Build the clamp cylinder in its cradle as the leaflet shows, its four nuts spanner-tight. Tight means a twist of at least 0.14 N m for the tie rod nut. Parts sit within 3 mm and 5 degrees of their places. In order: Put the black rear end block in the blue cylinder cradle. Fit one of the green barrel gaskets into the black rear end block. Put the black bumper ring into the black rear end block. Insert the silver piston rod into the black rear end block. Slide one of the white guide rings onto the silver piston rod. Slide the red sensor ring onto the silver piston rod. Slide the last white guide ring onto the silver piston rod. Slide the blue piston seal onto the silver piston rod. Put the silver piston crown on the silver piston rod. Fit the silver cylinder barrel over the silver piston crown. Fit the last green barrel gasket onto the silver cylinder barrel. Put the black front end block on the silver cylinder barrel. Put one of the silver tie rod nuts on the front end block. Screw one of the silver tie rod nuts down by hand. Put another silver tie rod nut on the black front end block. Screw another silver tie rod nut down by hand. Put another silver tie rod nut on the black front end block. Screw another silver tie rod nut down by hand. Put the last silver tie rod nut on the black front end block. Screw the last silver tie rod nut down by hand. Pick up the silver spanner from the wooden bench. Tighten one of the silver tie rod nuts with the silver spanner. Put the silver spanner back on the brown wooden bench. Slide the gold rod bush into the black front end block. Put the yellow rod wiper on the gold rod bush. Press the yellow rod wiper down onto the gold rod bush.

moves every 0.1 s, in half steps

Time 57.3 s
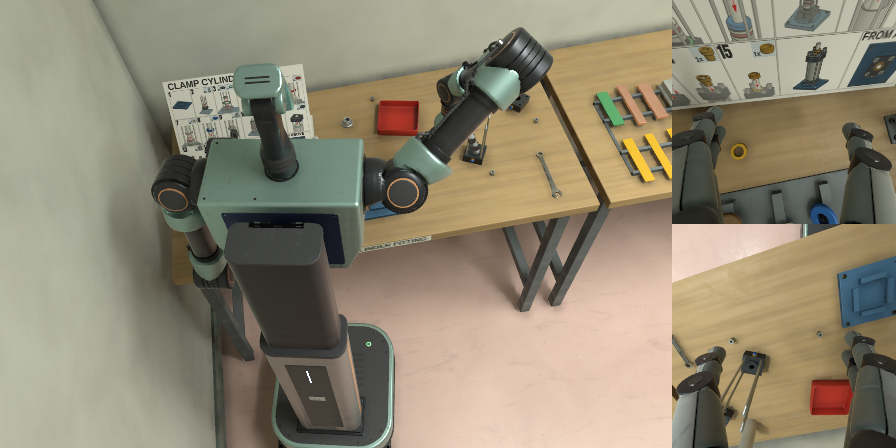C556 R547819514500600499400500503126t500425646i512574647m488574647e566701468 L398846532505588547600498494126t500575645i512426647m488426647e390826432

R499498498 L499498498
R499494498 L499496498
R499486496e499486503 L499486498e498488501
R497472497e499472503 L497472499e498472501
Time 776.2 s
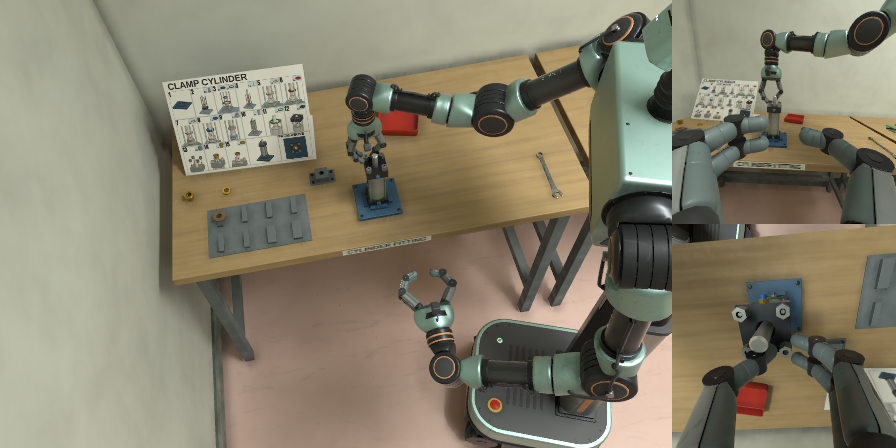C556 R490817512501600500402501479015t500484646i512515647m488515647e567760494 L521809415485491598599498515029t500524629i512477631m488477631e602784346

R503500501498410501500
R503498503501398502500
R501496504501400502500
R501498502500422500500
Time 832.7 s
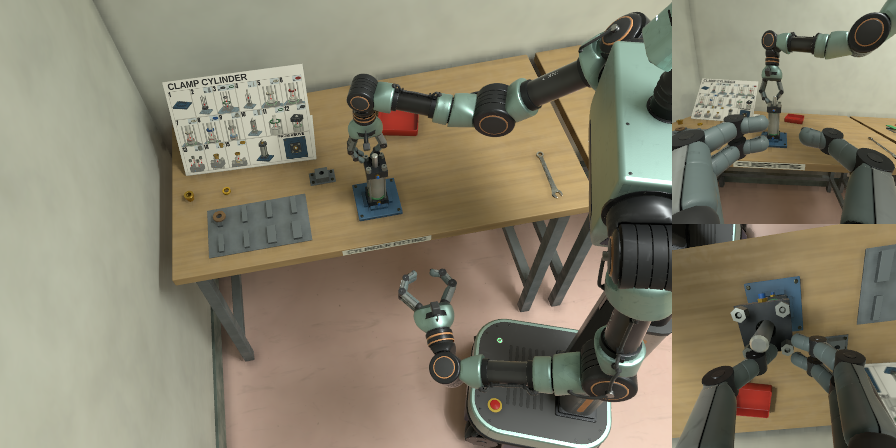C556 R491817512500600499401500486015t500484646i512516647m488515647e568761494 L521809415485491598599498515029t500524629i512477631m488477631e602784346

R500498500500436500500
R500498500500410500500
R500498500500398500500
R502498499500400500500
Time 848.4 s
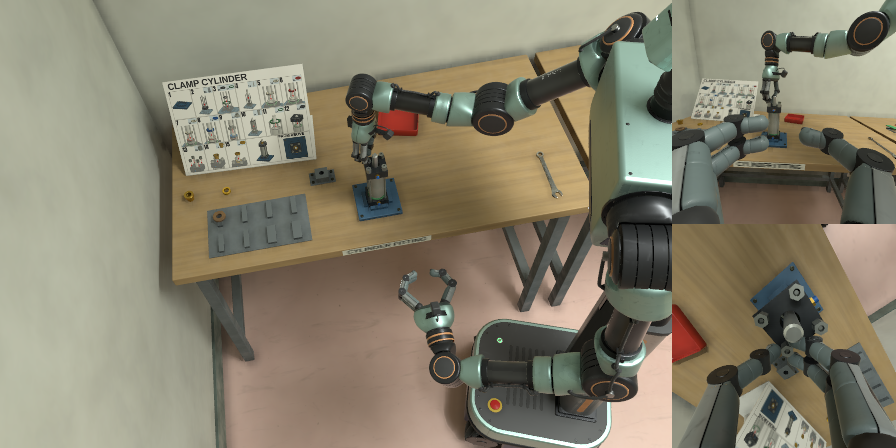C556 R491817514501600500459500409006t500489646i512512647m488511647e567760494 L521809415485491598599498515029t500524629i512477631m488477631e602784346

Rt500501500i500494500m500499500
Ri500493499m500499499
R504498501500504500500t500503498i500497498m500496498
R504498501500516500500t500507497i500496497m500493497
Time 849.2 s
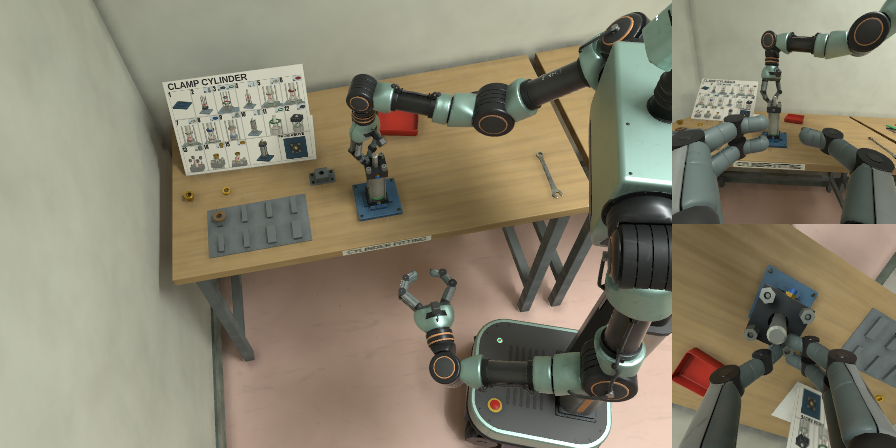C556 R491817513501600499424500435002t500490645i512509647m488509648e567761494 L521809415485491598599498515029t500524629i512477631m488477631e602784346

R504496499500600500500t500507497m500493497
R502496499500580500500t500508497i500494498m500492497
R503498501500552500500t500506497i500495498m500494497
R503496501500526500500t500502499i500499499m500498499
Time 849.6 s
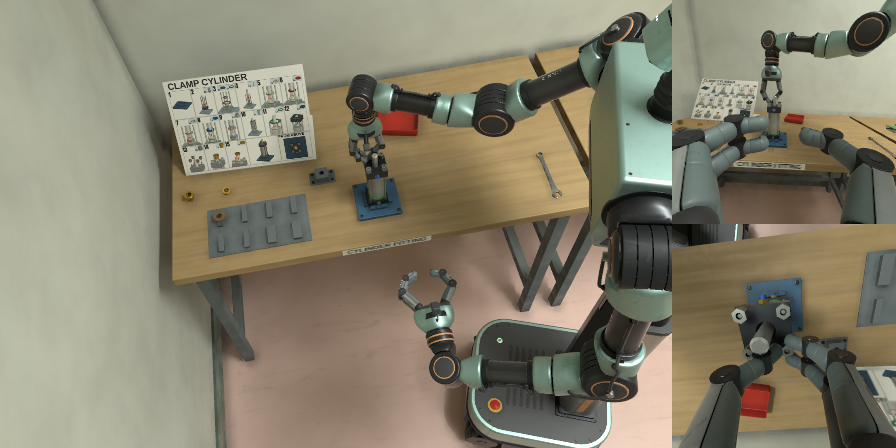C556 R491817512501600499401500489002t500490646i512509646m488509647e567761494 L521809415485491598599498515029t500524629i512477631m488477631e602784346

Rt500499500i500501500m500501500
Rt500498500i500503500m500502500
R503498501501500502500t500497500i500504500m500503500
Rt500496500i500505500m500505500
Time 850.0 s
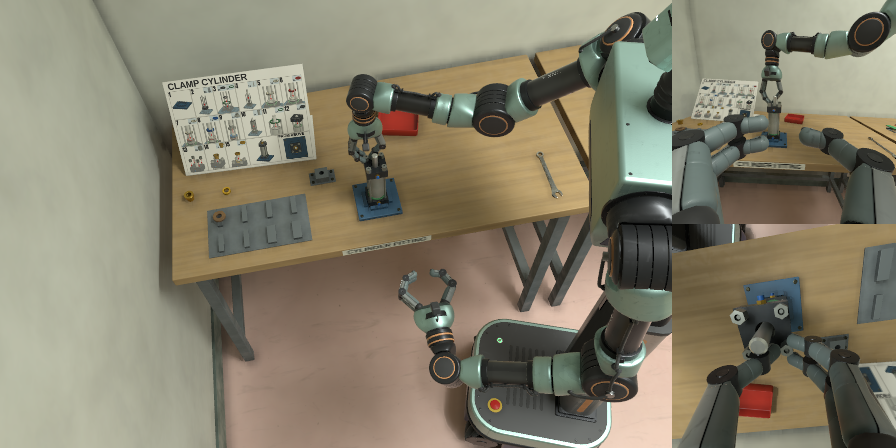C556 R491817512500600499400500490008t500487646i512512646m488511647e567761494 L521809415485491598599498515029t500524629i512477631m488477631e602784346

Rt500496500i500505500m500506500
Ri500505500m500504500
Rm500502499
Ri500499500m500500499
R504498499500498500500
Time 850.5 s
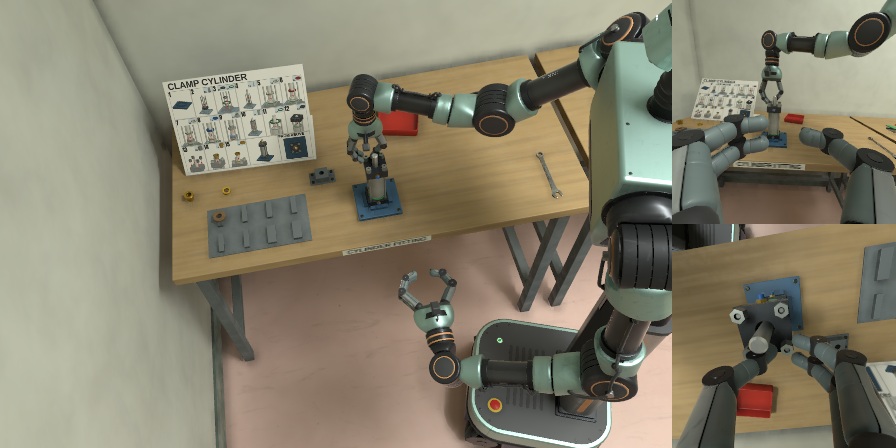C556 R491817512500600499400500490016t500484646i512517646m488515647e568761494 L521809415485491598599498515029t500524629i512477631m488477631e602784346

R504498499500484500500i500498500
R502498499500466500500
R500498500500436500500
R501498502500410500500
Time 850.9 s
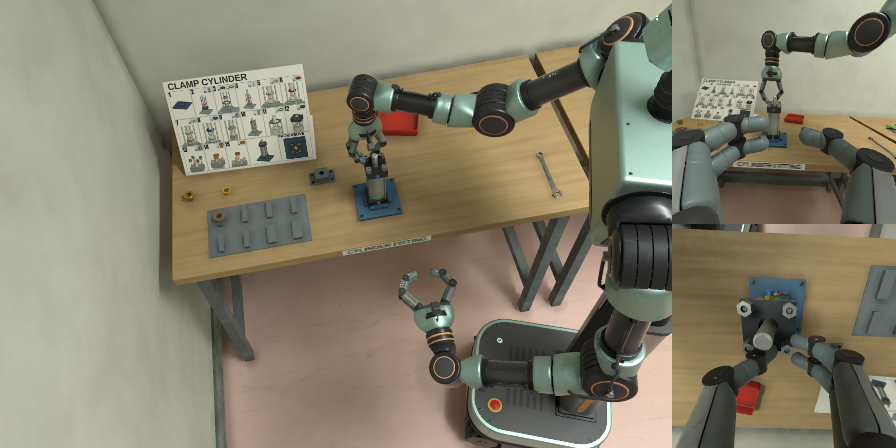C556 R491817512500600499406500465015t500484646i512515647m488515646e567761494 L521809415485491598599498515029t500524629i512477631m488477631e602784346

R503498501500398500500
R503498501500398500500
R503500501500424500500
R503500501500450500500
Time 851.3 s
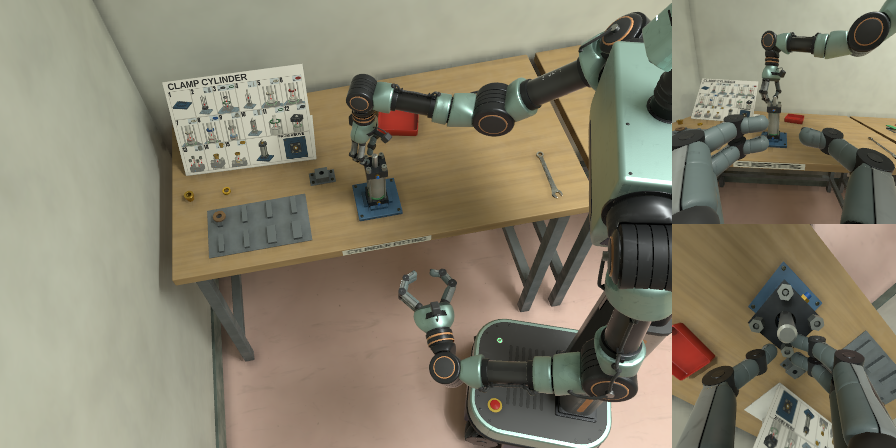C556 R491817513501600500444500417015t500484646i512515647m488515646e567760494 L521809415485491598599498515029t500524629i512477631m488477631e602784346

R503498501500474500500
hold
hold
Rt500505500i500496500m500496500
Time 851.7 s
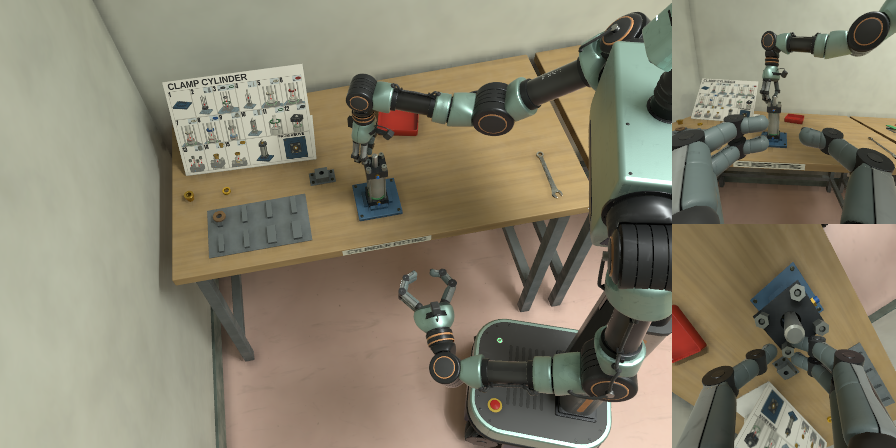C556 R491817514501600500459500409015t500484646i512515647m488515646e567760494 L521809415485491598599498515029t500524629i512477631m488477631e602784346

Rt500506500i500495500m500495500
Ri500495500
Rt500506500i500495500m500495500
Rt500506500i500495500m500501500
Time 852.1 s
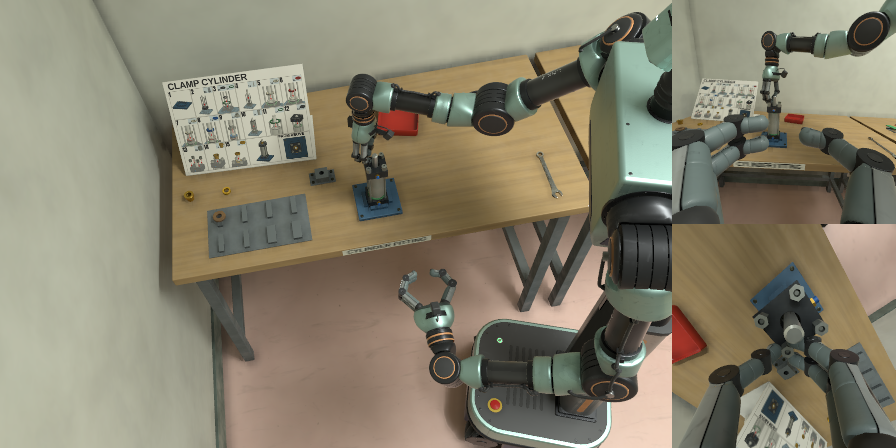C556 R491817514501600500458500409005t500489646i512511647m488512647e567760494 L521809415485491598599498515029t500524629i512477631m488477631e602784346

Rt500501500i500494500m500501500
R502498499500502500500t500503499i500498499m500498499
R502500499500514500500t500505497i500496498m500494498
R502498499500534500500t500508496i500495497m500492497
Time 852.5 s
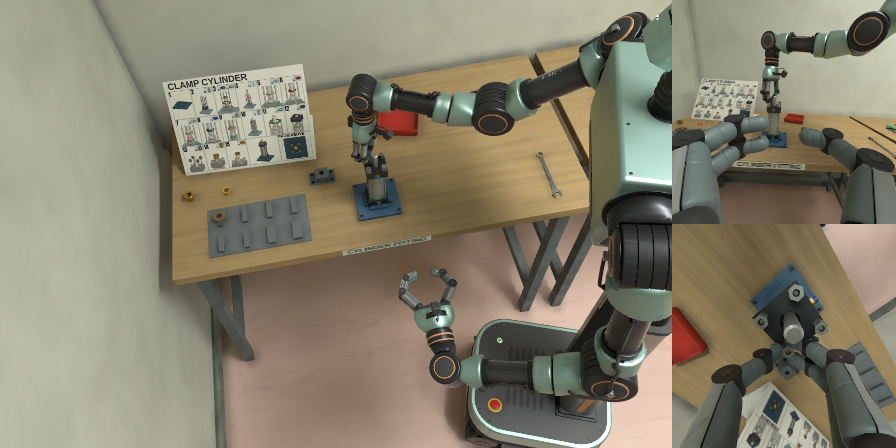C556 R491817514501600500455500411003t500490646i512509647m488512647e567760494 L521809415485491598599498515029t500524629i512477631m488477631e602784346

R504498499500564500500m500493498
R504498499500590500500
R502496499500602500500
R502496499501602502500i500495498
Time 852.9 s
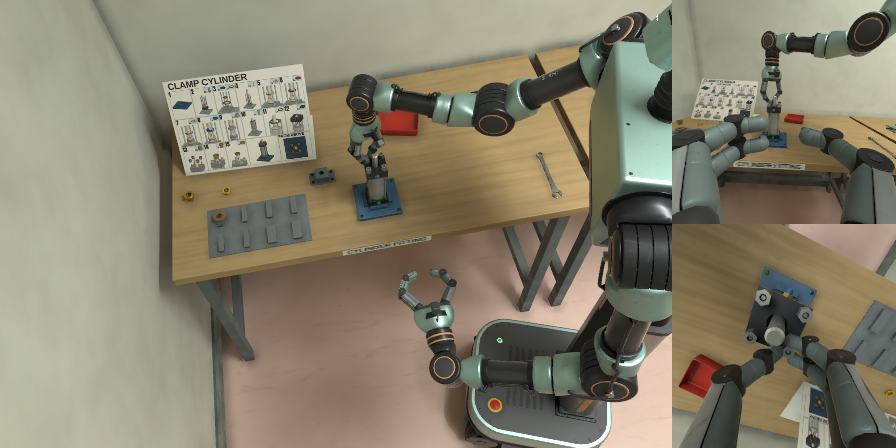C556 R491818513501600499414500450002t500491646i512509647m488510647e567760494 L521809415485491598599498515029t500524629i512477631m488477631e602784346

R502496499501580502500t500508497i500494498
R502496499500552500500t500507497i500495498m500495498
R501496502500526500500t500502499i500499499m500498499
Rt500499500i500501500m500501500
